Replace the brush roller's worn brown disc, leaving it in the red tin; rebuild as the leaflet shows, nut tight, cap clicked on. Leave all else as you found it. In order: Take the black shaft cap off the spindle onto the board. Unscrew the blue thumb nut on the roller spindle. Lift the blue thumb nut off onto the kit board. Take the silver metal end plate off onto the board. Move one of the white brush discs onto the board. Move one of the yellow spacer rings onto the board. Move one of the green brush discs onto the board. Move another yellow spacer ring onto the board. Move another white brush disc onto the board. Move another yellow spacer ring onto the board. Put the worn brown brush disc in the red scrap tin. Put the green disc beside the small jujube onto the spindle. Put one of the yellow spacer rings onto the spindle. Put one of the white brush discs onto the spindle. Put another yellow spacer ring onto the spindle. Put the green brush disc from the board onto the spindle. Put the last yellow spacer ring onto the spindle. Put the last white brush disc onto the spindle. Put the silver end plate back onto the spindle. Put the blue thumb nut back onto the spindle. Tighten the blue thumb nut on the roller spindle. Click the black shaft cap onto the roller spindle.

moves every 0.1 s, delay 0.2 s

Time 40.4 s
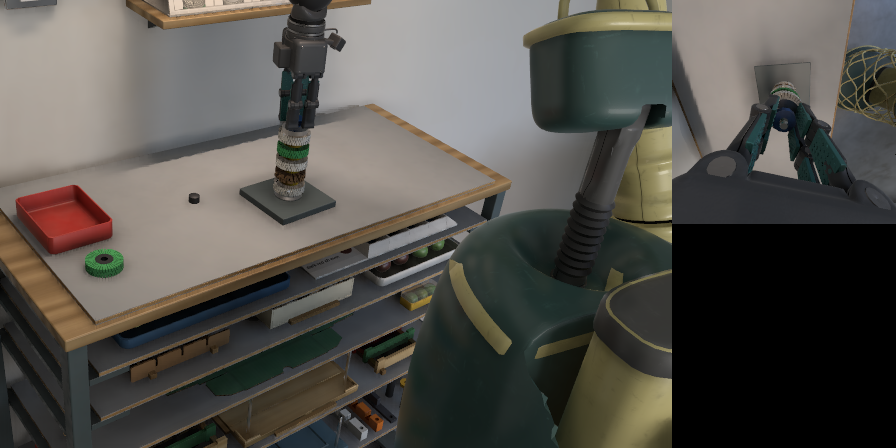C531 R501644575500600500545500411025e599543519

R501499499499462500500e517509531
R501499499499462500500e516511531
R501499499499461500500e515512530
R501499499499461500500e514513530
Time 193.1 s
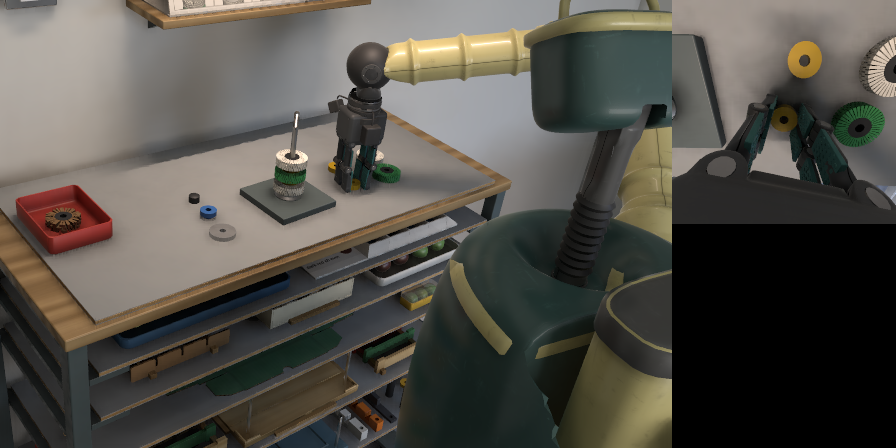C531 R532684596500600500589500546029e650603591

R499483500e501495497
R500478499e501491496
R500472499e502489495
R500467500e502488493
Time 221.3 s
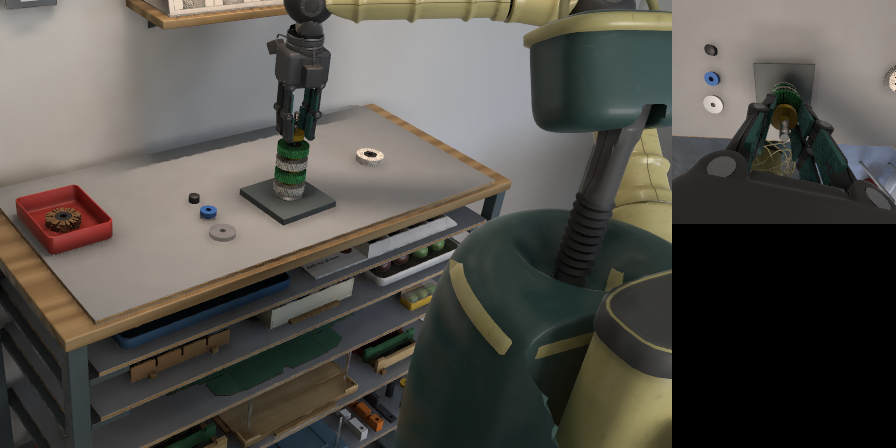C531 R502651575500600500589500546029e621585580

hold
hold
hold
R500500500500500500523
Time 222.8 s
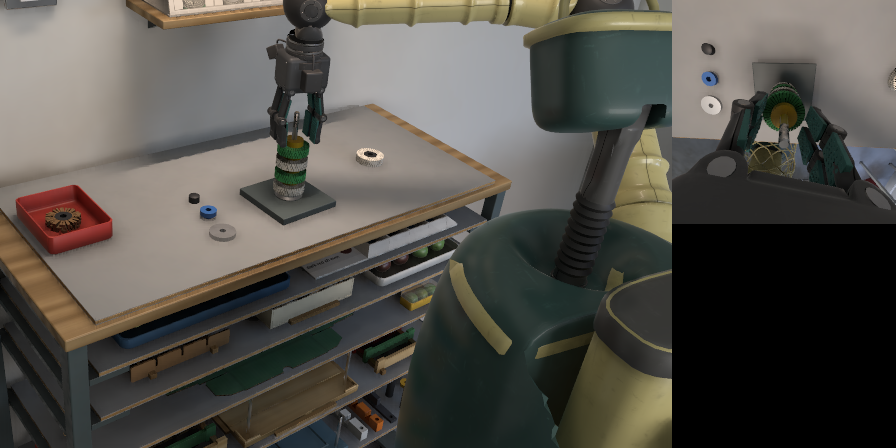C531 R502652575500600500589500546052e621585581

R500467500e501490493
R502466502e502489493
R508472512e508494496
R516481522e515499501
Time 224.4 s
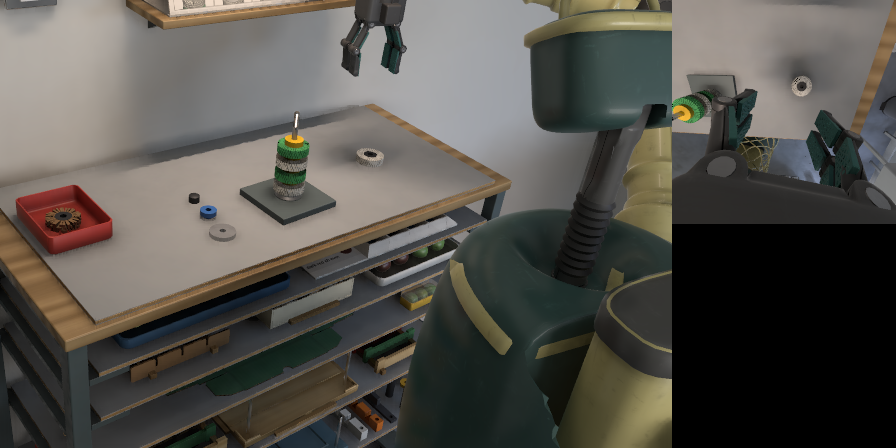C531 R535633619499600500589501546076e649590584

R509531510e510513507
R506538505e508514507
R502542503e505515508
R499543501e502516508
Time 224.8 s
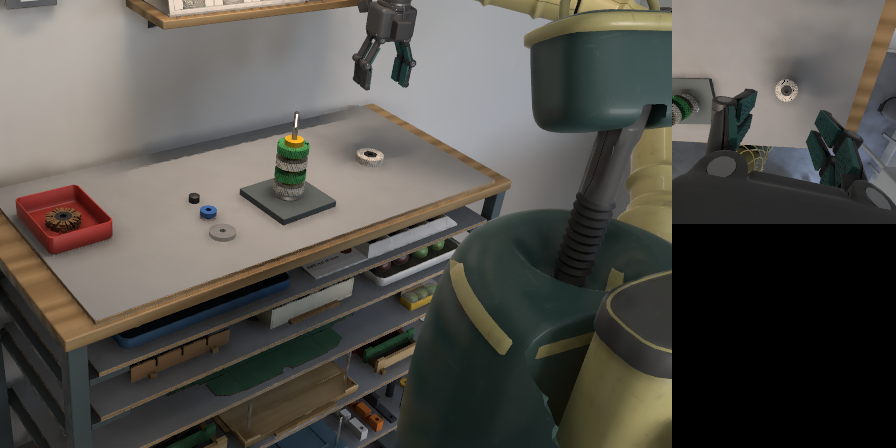C531 R541644626500600500589500546076e654595586

R499543499e502516508
R500544499e502516508
R500539498e502514507
R500534498e501513506
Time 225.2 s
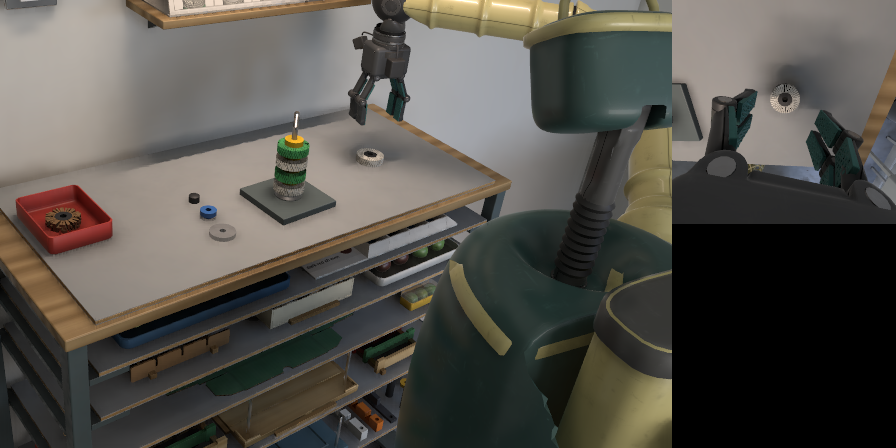C531 R541663626500600500589500546076e656602590

R500524499e501510504
R500515500e500506503
R500507500e500503501
Re500501500
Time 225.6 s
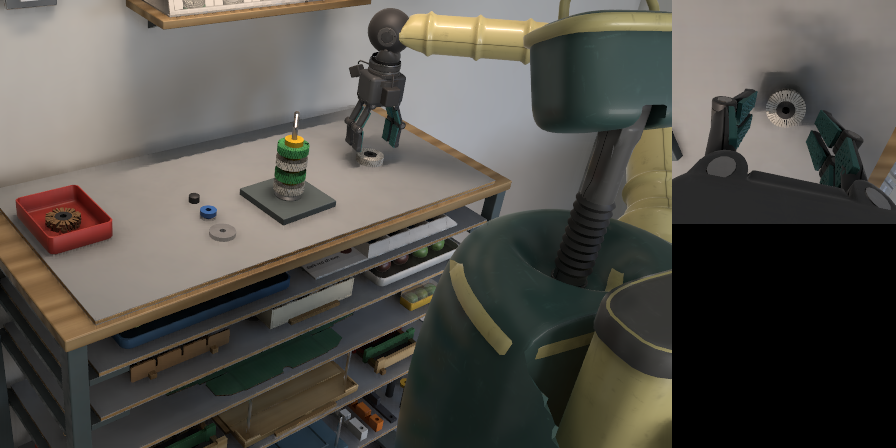C531 R542676626500600500589500546076e657608592

hold
hold
R500503500
R500507501
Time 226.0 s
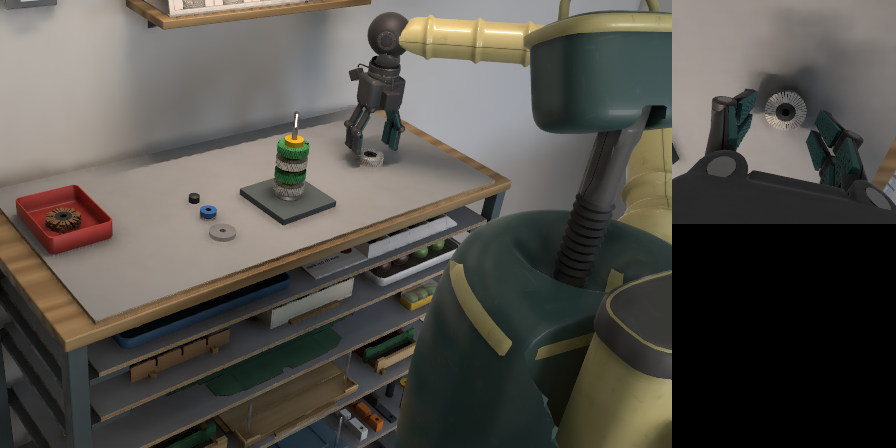C531 R542677626500600500589500546076e657608592

R501509501
R501509501
R501509501
R500508501
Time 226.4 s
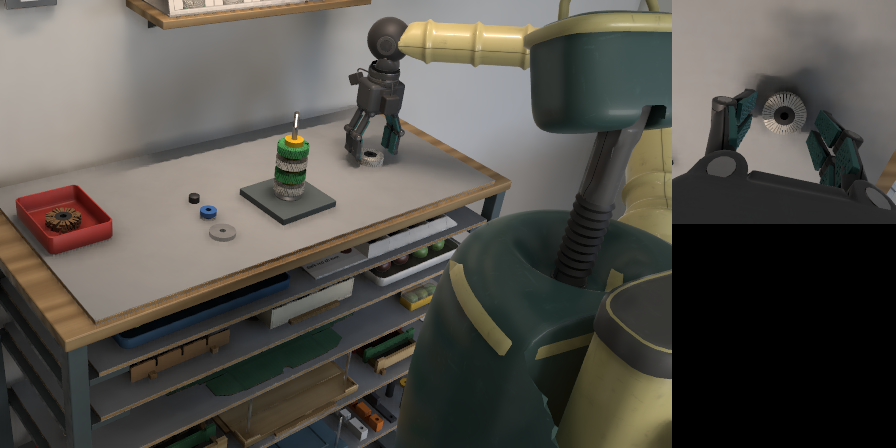C531 R542681626500600500589500546076e657609593

R500505500
hold
hold
R500499500500500500475
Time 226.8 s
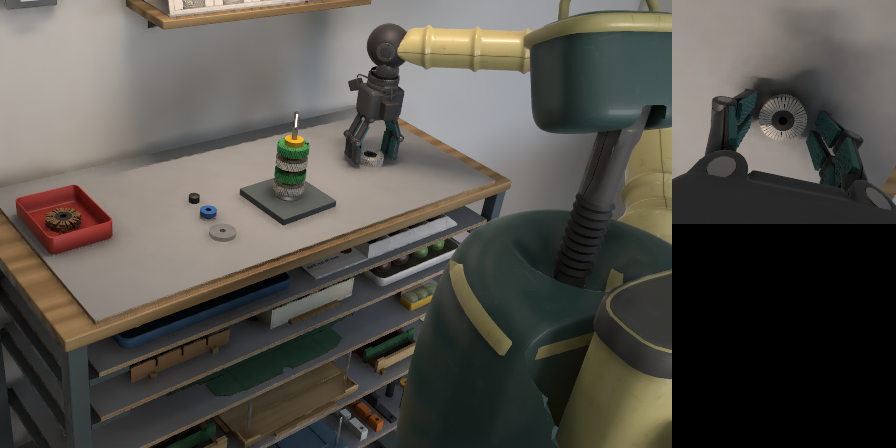C531 R542683627500600500589500546076e657610593

hold
hold
hold
hold
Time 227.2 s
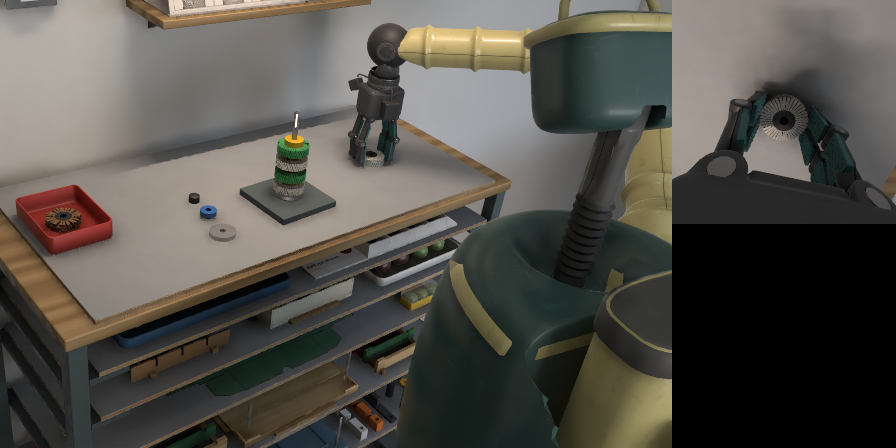C531 R542683627500600500589500546055e657610593

R500500499500500500494
hold
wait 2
R499494500e499500501
R499487500e500498500
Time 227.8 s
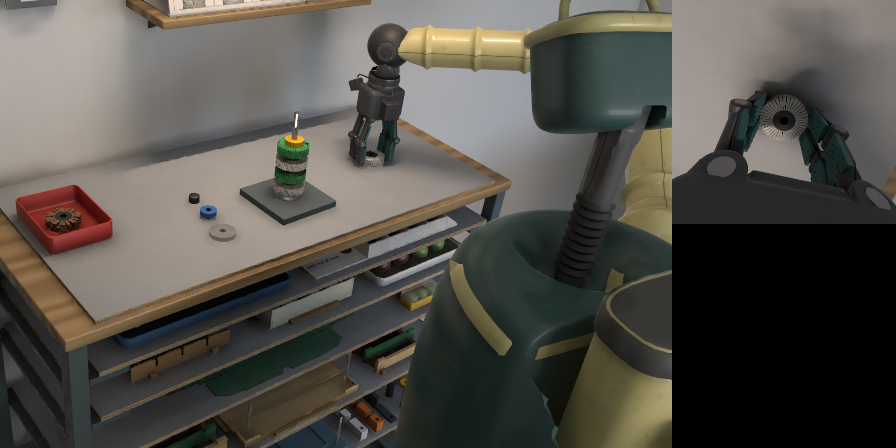C531 R542683626500600500589500546055e657610593

R500481499e500494497
R500476498e500491496
R499469499e499488495
R499463500e498486494
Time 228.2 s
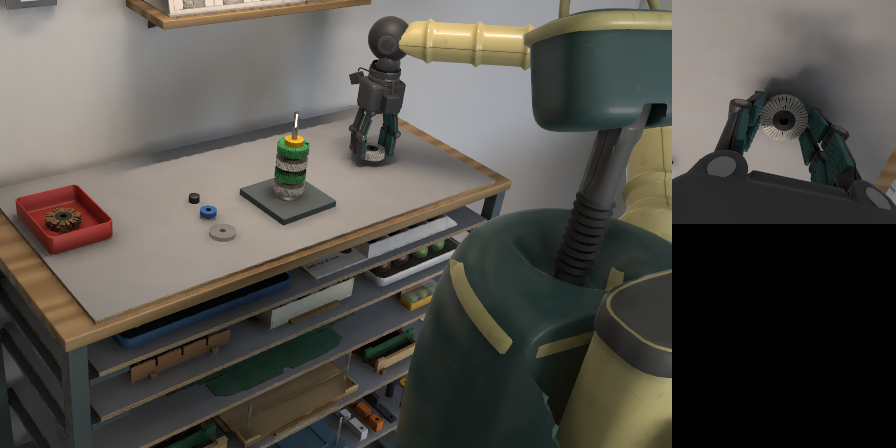C531 R542679627500600500589500546055e657609593

R501458500e499485493
R501453500e499483492
R501450501e497482491
R500452500e495483491
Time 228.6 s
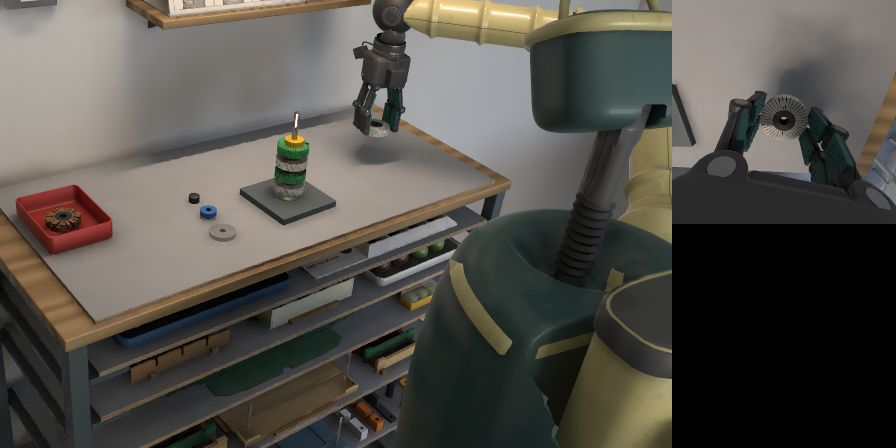C531 R542661627500600500589500546055e657601589

R497454498e492483491
R494457493e490483492
R490465486e489484492
R485475479e487485493
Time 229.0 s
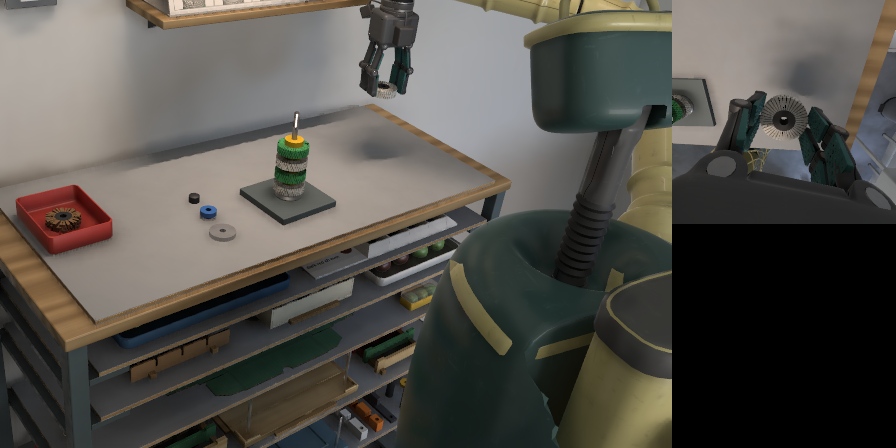C531 R542642627499600500589501546055e655596586

R479485471e484487494
R474493465e482488494
R472498462e480490495
R471498461e479490495
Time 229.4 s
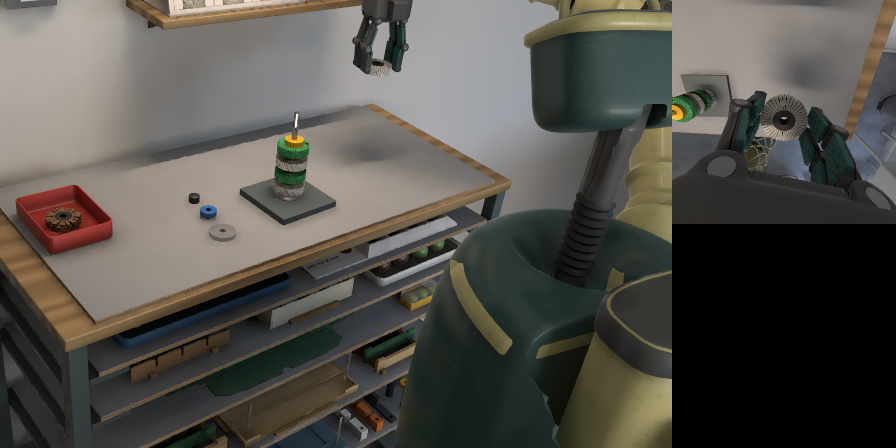C531 R534630616500600500589500546055e648588583

R471499460e478490494
R470500458e476490493
R470500458e475490493
R470499459e474490492
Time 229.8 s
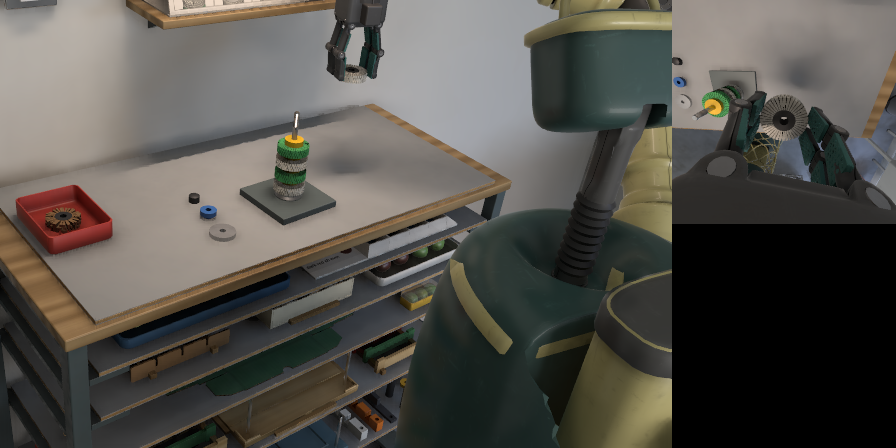C531 R521630600500600500589500546055e638583580

R471499461e474491491
R473500464e474493491
R479501472e480495494
R486503481e486497496
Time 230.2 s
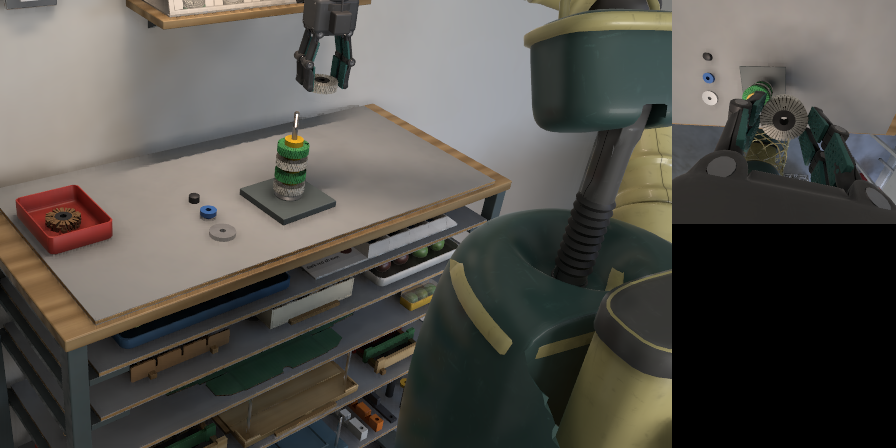C531 R509630585500600500589500546055e629580577

R492506489e492500499
R495509494
R498509497
R499509498
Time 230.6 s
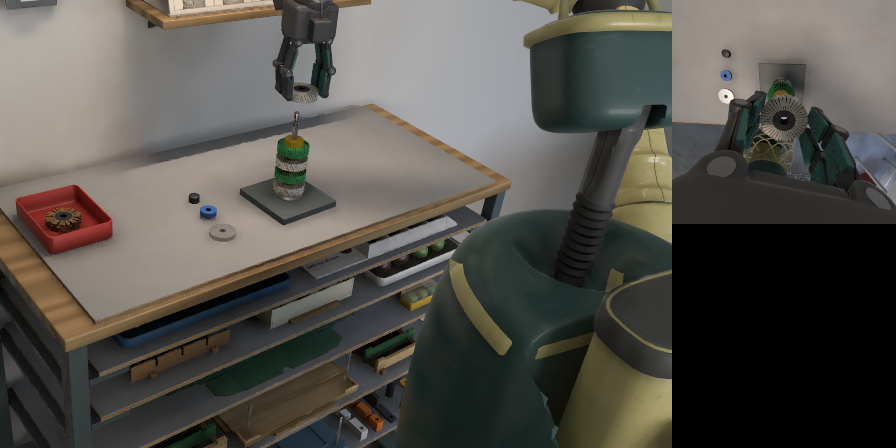C531 R502632575500600500589500546055e622579576

R500506499
hold
hold
hold
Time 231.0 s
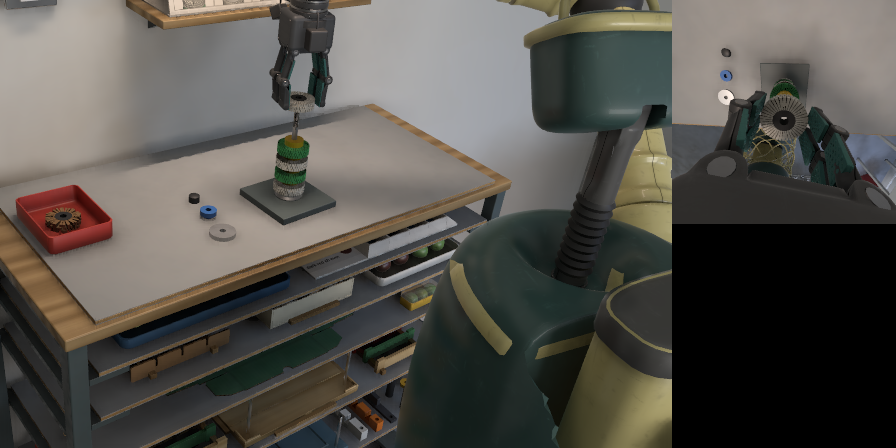C531 R501635575500600500589500546055e622579576

R500502500
R500505500
R500506499
R500505499
R499505500
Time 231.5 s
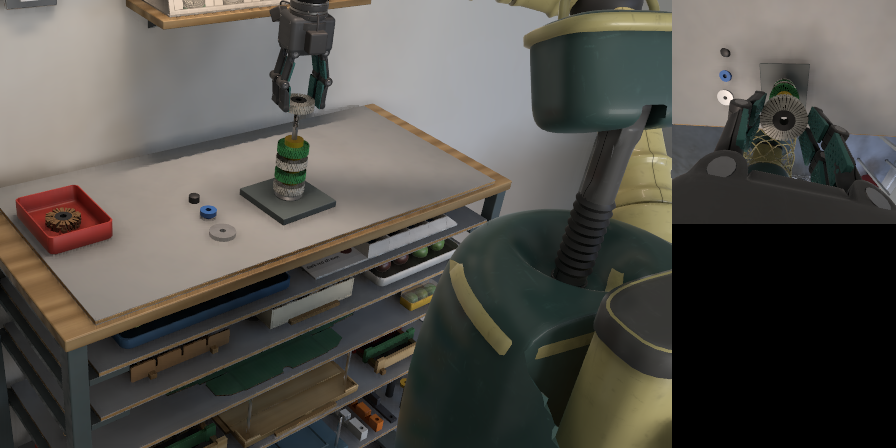C531 R502636575500600500589500546055e622579576

R499506500
hold
hold
hold
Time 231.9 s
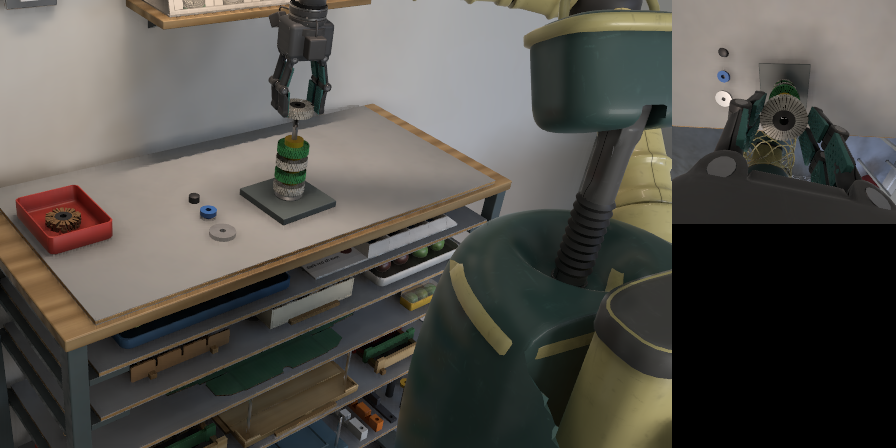C531 R501639575500600500589500546055e622580577

R500504500e499504503
R500509500e499505504
R500514500e499505504
R500515499e499505504
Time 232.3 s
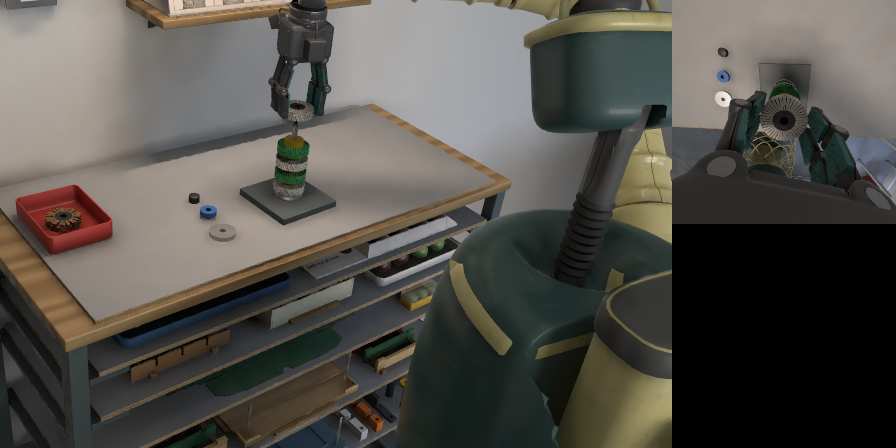C531 R501640575500600500589500546055e622581578

R501514500e500505504
R501513500e500505503
R500514500e499505503
R500517500e498506504
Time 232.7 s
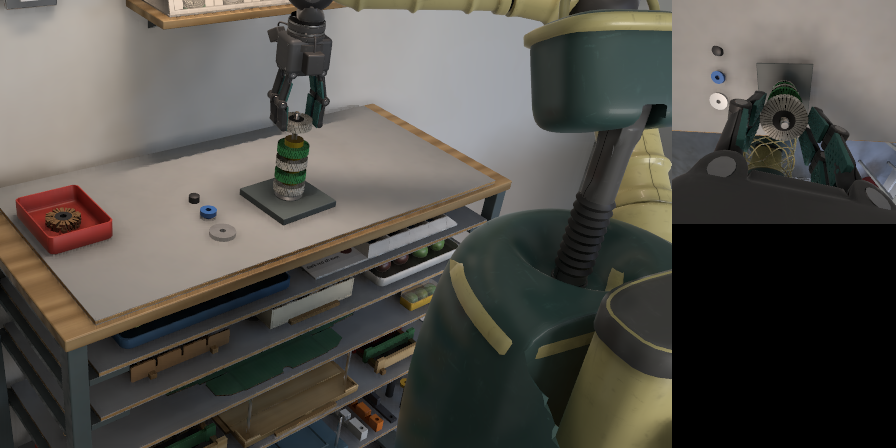C531 R501645575499600500589500546056e622583579

R500511500
R501503499
R500501499
hold
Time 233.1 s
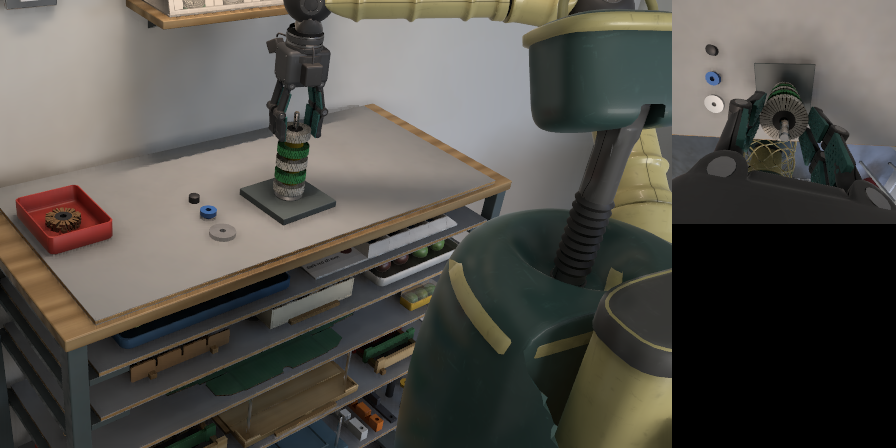C531 R501650575500600500589500546055e621584580

hold
hold
R500500499500500500518
hold
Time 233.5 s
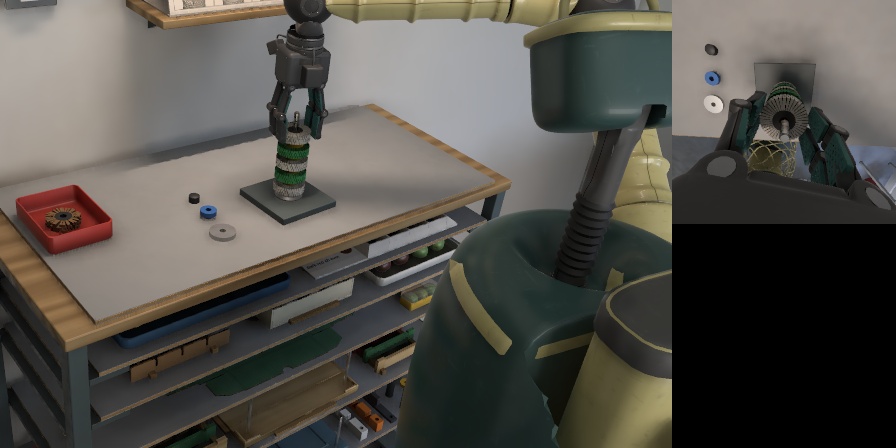C531 R501650575500600500589500546055e621584580

R500500500
hold
hold
hold
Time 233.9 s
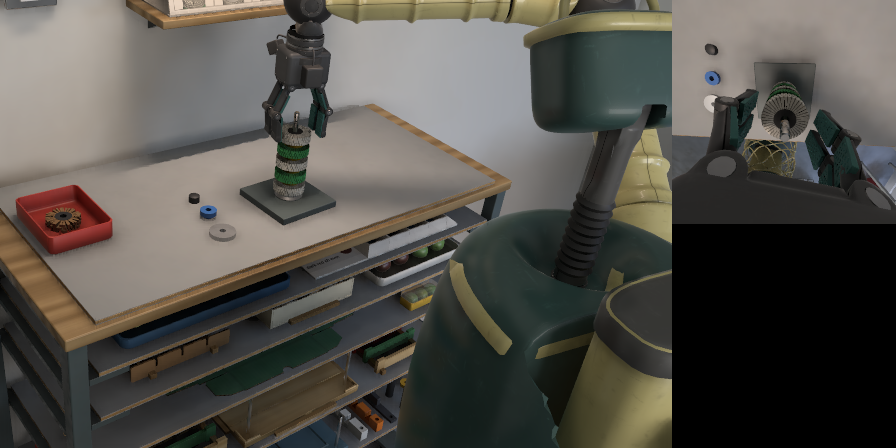C531 R502650575500600500589500546074e621584580

R500495499
R500488500
R499480500e500494496
R499473500e499493495
R498469499e498491492
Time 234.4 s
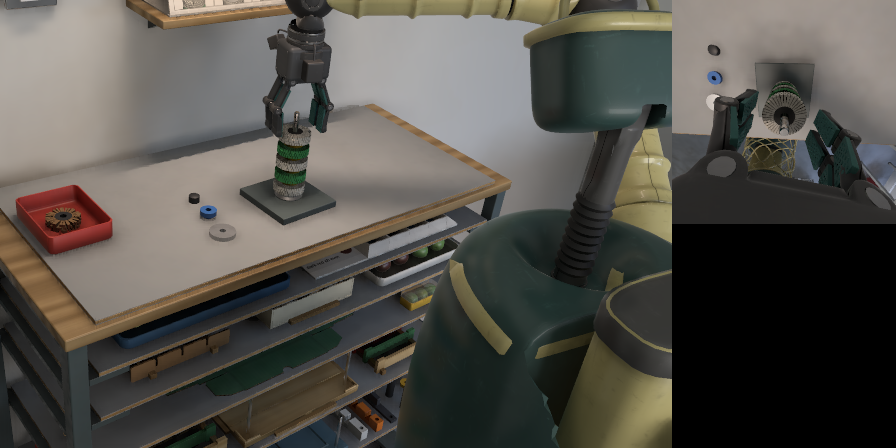C531 R501646575500600500589500546074e622583579

R496469494e496489490
R488478481e487489489
R480489470500500499490e478490488
R474498463e472492487
